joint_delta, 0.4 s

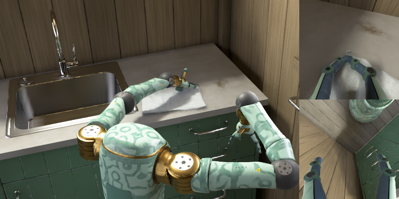R joints 111 76 -74 125 110 -111 -37, 302 -258 986, 0 0 -100, 0 100 0, 83, tips 0 -50 96, 0 49 97. L joints 95 18 -90 36 -79 27 -104, 705 114 919, 80 -36 -49, -41 -91 0, 0, tips 0 1 97, 0 -4 98. Torso joints 271. Camera -764 -604 1856, 71 47 -52, 51 -86 -7

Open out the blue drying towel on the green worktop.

R500501500501501500500500 L537532460575458502595501t500486492i500522487
